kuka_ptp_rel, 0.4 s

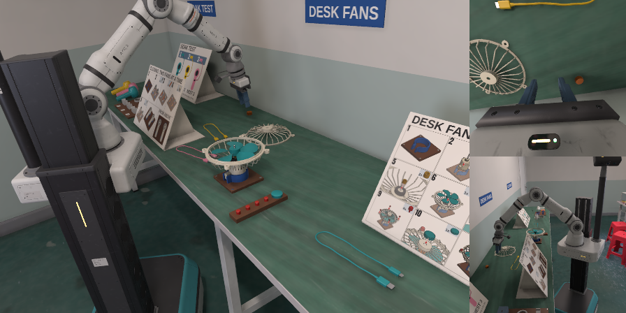R joints 55 45 89 -4 37 15, 421 -526 102, 6 -15 -99, 92 39 0, 43. Torso joints 523. Base. Camera -1034 -479 603, 89 2 -46, -4 -99 -11

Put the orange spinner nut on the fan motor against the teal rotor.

PTP_REL {A1 -5.33, A2 8.36, A3 -14.57, A4 -0.43, A5 4.40, A6 0.59}
